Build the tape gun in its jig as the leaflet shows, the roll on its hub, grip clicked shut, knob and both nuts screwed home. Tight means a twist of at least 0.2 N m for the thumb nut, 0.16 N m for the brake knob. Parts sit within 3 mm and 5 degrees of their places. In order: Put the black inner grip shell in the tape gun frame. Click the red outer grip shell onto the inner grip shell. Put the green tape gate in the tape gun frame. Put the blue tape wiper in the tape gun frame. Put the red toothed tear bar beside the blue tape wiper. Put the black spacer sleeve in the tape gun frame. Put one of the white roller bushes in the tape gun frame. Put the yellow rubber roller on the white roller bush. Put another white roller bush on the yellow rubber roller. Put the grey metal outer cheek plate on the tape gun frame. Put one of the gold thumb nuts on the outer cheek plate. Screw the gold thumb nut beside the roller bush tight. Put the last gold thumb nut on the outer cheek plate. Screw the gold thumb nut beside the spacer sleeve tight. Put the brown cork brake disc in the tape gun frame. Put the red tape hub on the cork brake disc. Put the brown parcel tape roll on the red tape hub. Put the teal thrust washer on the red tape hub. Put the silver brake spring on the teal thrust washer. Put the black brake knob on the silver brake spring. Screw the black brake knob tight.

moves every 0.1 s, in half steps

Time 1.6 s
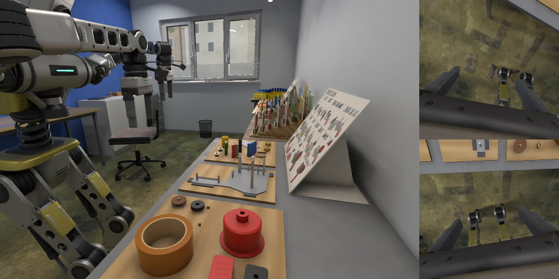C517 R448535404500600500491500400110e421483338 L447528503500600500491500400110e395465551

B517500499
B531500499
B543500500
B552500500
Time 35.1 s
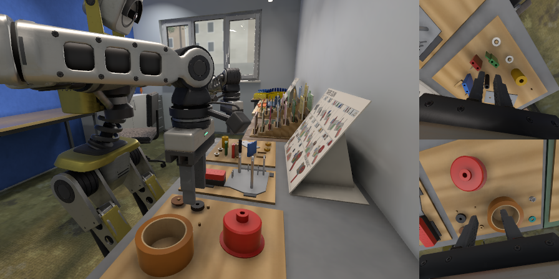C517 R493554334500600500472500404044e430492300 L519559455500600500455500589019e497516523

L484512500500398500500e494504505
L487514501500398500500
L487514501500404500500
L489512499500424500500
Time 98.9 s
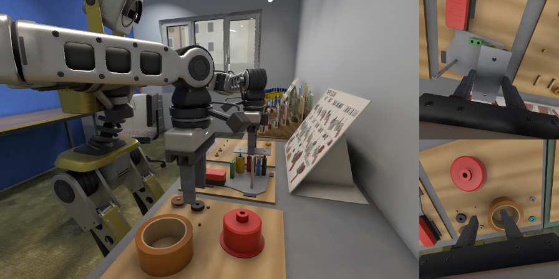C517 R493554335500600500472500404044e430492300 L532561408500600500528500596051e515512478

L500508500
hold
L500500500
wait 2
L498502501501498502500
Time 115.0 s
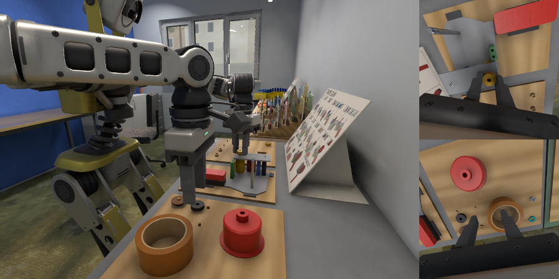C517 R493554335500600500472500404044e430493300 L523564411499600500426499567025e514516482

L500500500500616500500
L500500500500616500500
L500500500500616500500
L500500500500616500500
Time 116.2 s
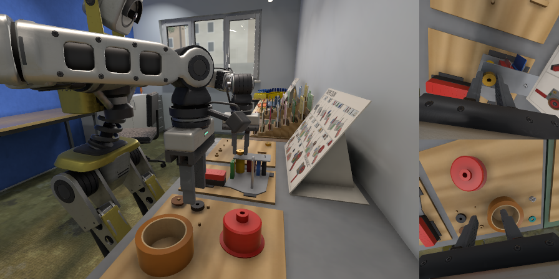C517 R493554335500600500472500404044e430493300 L523564411500600501594500466025e515508482

L501500502500614500500
L501500502500614500500
L501500502500616500500
L503500500500616500500
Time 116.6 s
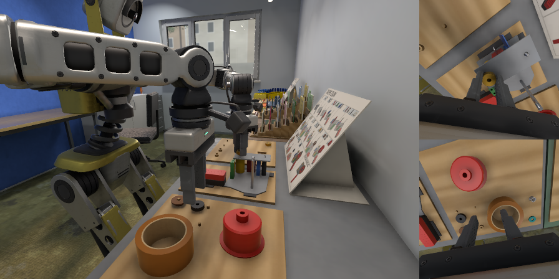C517 R493554334500600500472500404044e430493300 L523564411500600500535500406025e516506482

L503500500500616500500
L503500500500616500500
L502500499500614500500
L502500499500614500500
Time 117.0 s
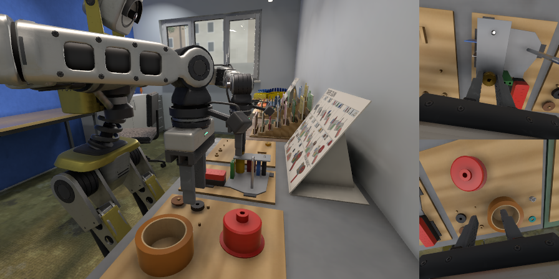C517 R493554335500600500472500404044e430493300 L523564411500600500450500413025e516505482

L502500499500616500500
L502500499500608500500
L502500499500566500500
L502500499500524500500
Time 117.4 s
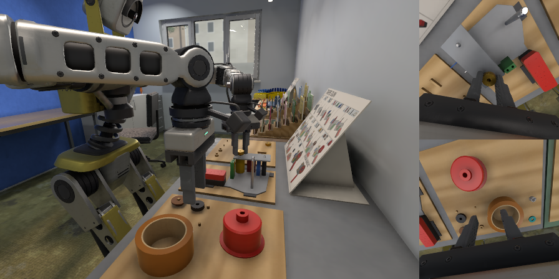C517 R493554335500600500472500404044e430493300 L523564411500600500406500465025e516504482

hold
hold
L502500499500498500515
L502500499500498500509
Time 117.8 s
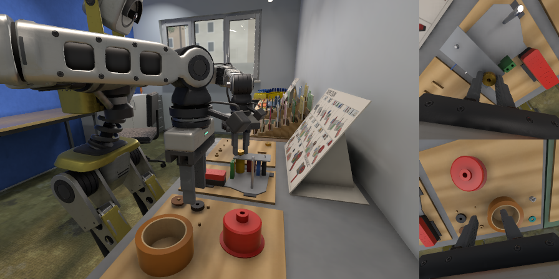C517 R493554335500600500472500404044e430493300 L523564411500600500405500470032e516504482

hold
hold
L498500501500492500500
L500500500500452500500
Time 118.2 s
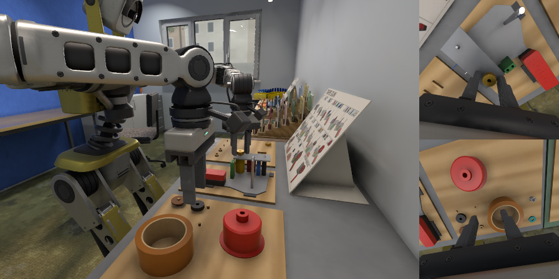C517 R493554334500600500472500404044e430493300 L523564411500600500405500467034e516504482

L500500500500410500500
L500500500500392500500
L500500500499388498500
L500500500499388498500
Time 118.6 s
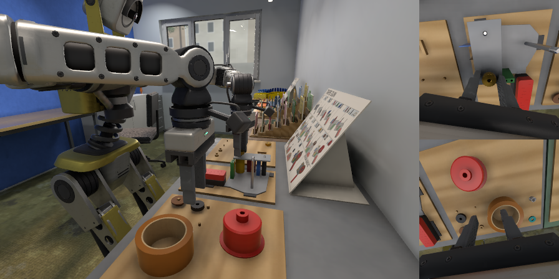C517 R493554334500600500472500404044e430493300 L523564411500600500454500411034e516505482

L500500500500388500500
L500500500500388500500
L500500500500388500500
L500500500500388500500
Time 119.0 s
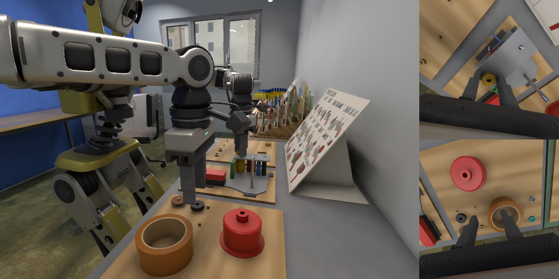C517 R493554334500600500472500404044e430493300 L523564411500600501536500407034e516507482

L500500500500388500500
L500500500500388500500
L500502500500388500500
L500500500500388500500
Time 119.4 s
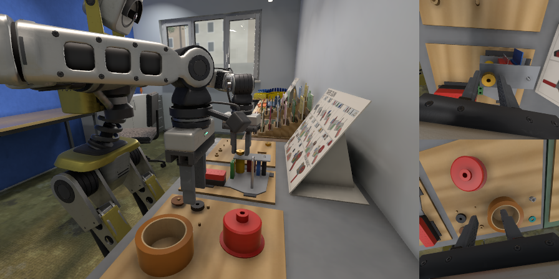C517 R493554335500600500472500404044e430493300 L523564411500600501594501466034e515509482

L499500498500388500500
L498500501502388499500
L498500501502388499500
L500498500499388498500
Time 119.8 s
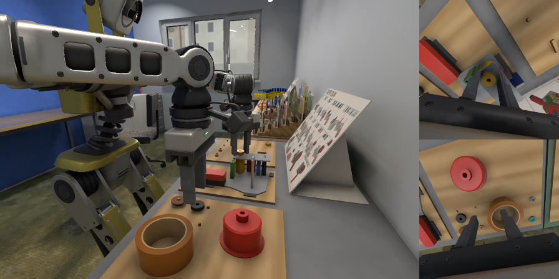C517 R493554334500600500472500404044e430493300 L523564411500600501587500548034e515511482

L500500500500388500500
L500500500500388500500
L500500500500388500500
L500500500500388500500
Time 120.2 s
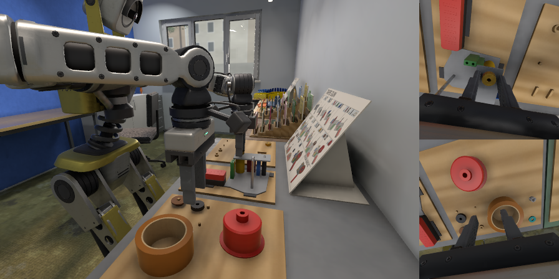C517 R493554334500600500472500404044e430493300 L523564411499600500521500598034e514514482

L500500500500388500500
L502500499500388500500e499506498
L500500500500388500500
L500500500500388500500
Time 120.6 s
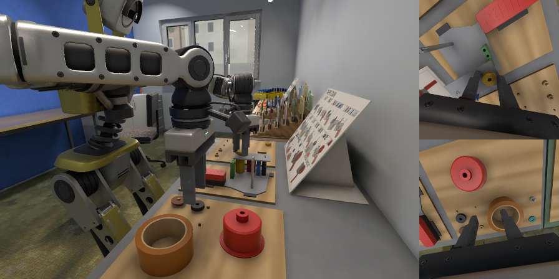C517 R493554334500600500472500404044e430493300 L523564411500600499440500580034e514516482

L500500500501394502500
L500500500501424502500
L500502500502456499467
L500500500502480499500
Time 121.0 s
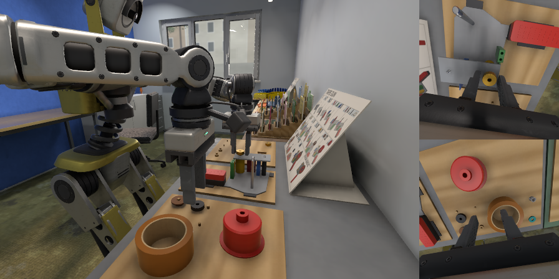C517 R493554335500600500472500404044e430493300 L523564411500600500406500533025e513519482

hold
hold
L502500499500510500500
L502500499498550501500
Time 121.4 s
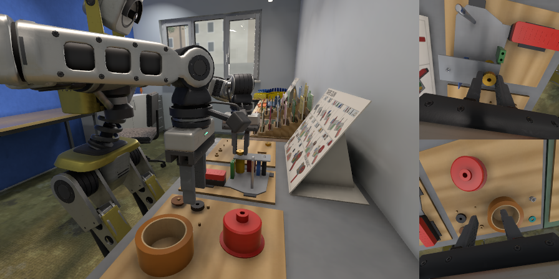C517 R493554335500600500472500404044e430493300 L523564411500600500406500534025e513518481

L502500499498592501500
L502500499500610500500
L500500500499614498500
L500500500500614500500
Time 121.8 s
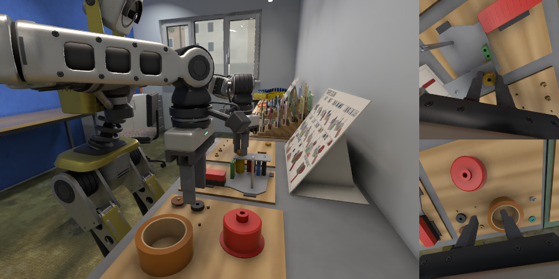C517 R493554334500600500472500404044e430493300 L523564411500600500456500590025e514516482

L500500500500614500500
L500500500500614500500
L500500500500614500500
L500500500500614500500
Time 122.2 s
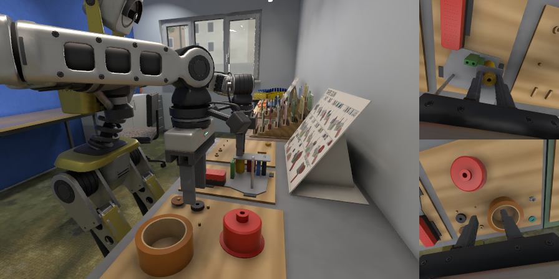C517 R493554334500600500472500404044e430493300 L523564411500600500539500592024e515513482

L500500500500614500500
L500500500500614500500
L500500500500614500500
L500500500500616500500
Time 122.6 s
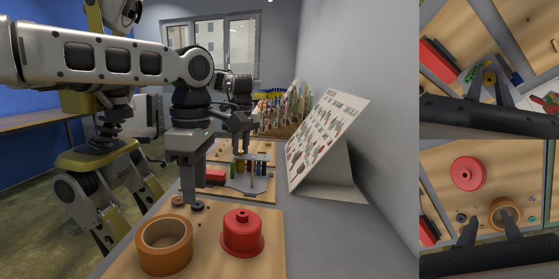C517 R493554334500600500472500404044e430493300 L523564411500600501596500529024e515510482

L501500502500616500500
L501500502501614502500
L501500502500614500500
L501500502500614500500
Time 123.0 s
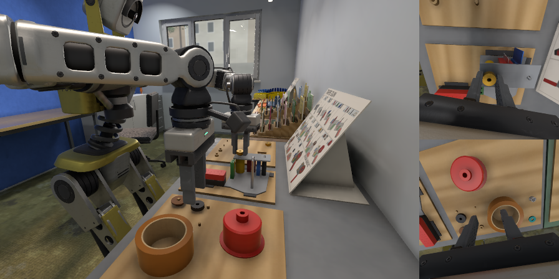C517 R493554334500600500472500404044e430493300 L523564411500600500584500445024e515508482

L501500502500614500500
L503500500500614500500
L503500500500614500500
L503500500500614500500
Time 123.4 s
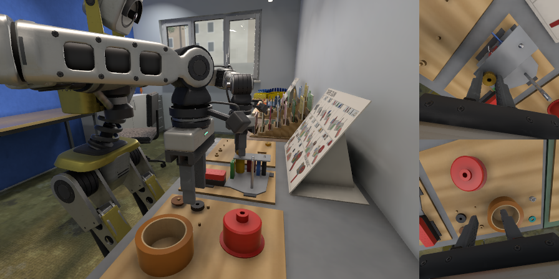C517 R493554335500600500472500404044e430493300 L523564411500600500513500401024e516506483

L503500500500614500500
L503500500500614500500
L503500500500614500500
L503500500500614500500
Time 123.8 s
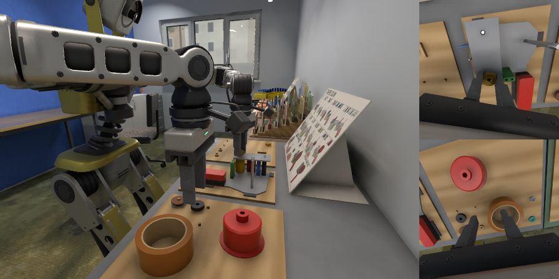C517 R493554335500600500472500404044e430493300 L523564411500600500441500419024e516505483

L503500500499606498500
L502500499499566498500
L502500499500524500500
hold
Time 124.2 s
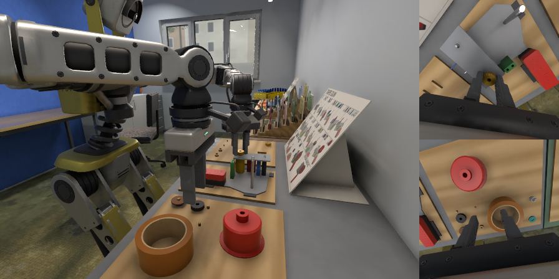C517 R493554335500600500472500404044e430493300 L523564411500600500405500469024e516504483

hold
L502500499500498500514
L502500499500498500509
hold
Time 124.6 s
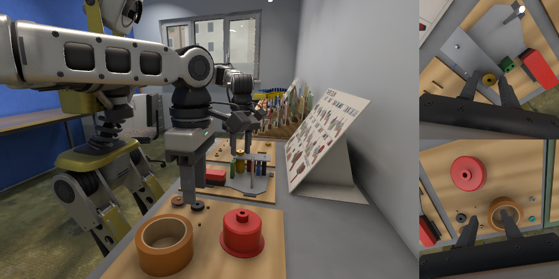C517 R493554334500600500472500404044e430493300 L523564411500600500405500469033e516504482

hold
L500500500500492500500
L500500500500452500500
L501500502500410500500
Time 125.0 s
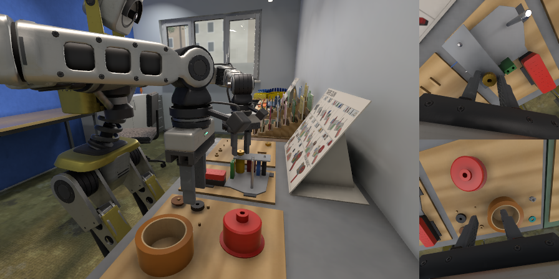C517 R493554334500600500472500404044e430493300 L523564411500600500411500455033e516504482

L500500500500392500500
L500500500500388500500
L500500500500388500500
L500500500500388500500
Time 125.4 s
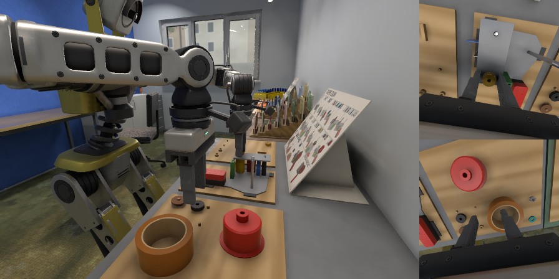C517 R493554334500600500472500404044e430493300 L523564411500600500474500404033e516506483

L500500500500388500500
L500500500500388500500
L500500500500388500500
L500500500500388500500
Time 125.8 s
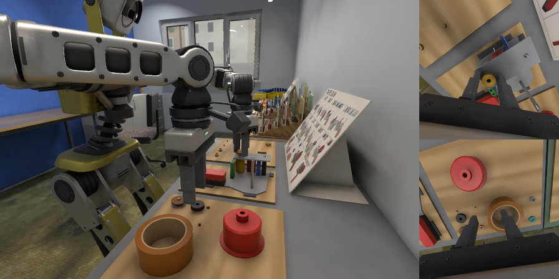C517 R493554335500600500472500404044e430493300 L524564411500600500555500417033e516507483

L500500500502388499500
L500500500502388499500
L500500500500388500500
L498500501500388500500
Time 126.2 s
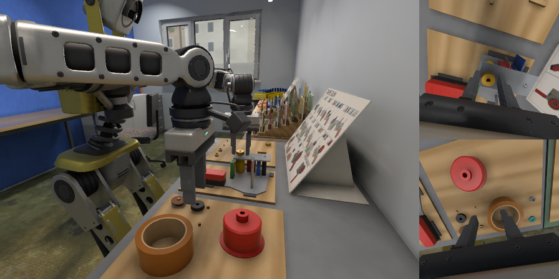C517 R493554334500600500472500404044e430493300 L524564411500600501599500487033e515509482

L498500501500388500500
L499502498500388500500
L502500499500388500500
L500500500500388500500e498506501
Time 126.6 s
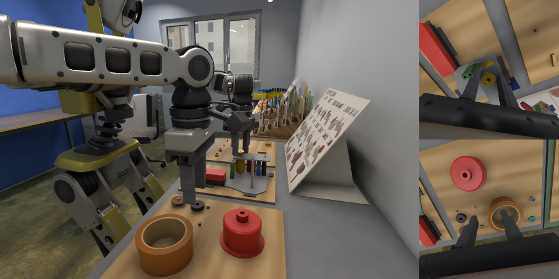C517 R493554334500600500472500404044e430493300 L523564411499600500575500566033e515512482

L500500500502388499500
L500500500502388499500
L499500498500388500500
L499500498500388500500
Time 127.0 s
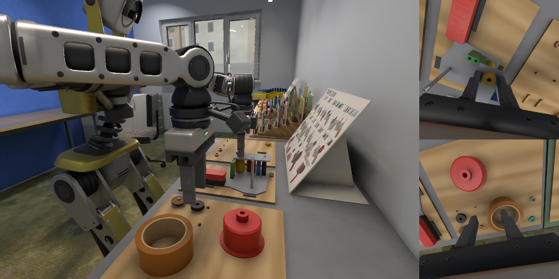C517 R493554334500600500472500404044e430493300 L523564411500600500510500599033e514514482

L500500500500388500500
L500500500500388500500
L500500500500388500500
L500500500500394500500
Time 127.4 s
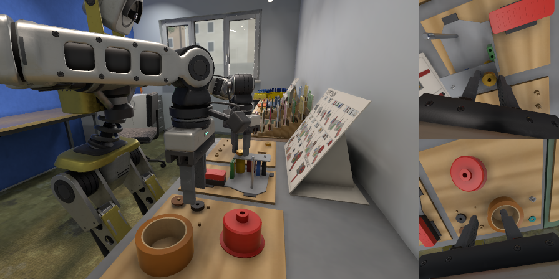C517 R493554335500600500472500404044e430493300 L523564411499600500424500565033e513517482

L501500502502422499500
L500500500500456500467
L500500500500482500500
hold
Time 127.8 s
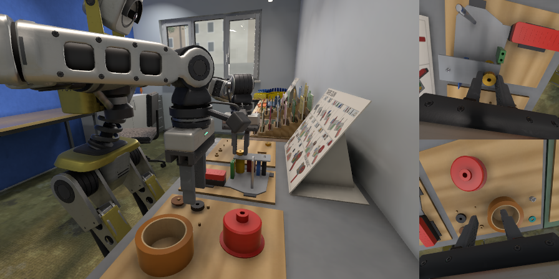C517 R493554335500600500472500404044e430493300 L523564411500600500405500531025e513519482

hold
L501500502500508500500
L500500500500548500500
L500500500500592500500
